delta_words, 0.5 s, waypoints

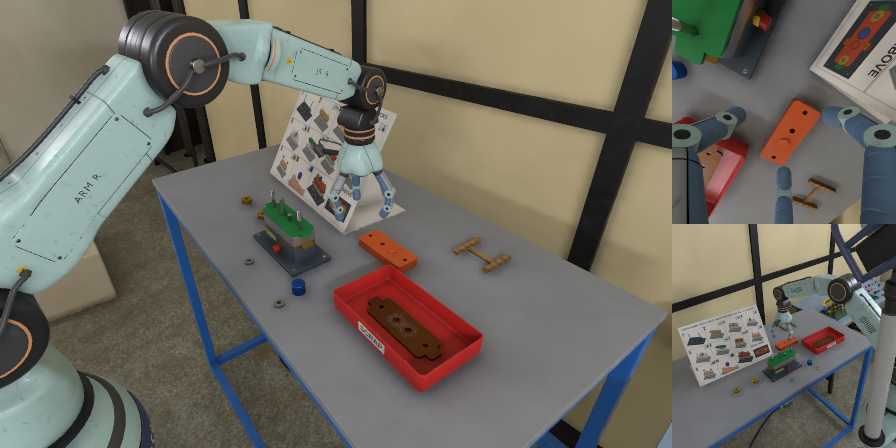R 32 454 784, -1 100 1, 82 0 57, 87, tips 0 -52 147, 45 26 147, -45 26 146. Base. Camera 568, -2 53 85, 100 4 0

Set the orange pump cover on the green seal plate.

R right 68 down 54 near 10 tipaway 0 open 1t500500500i501500500m500500500 B500500500
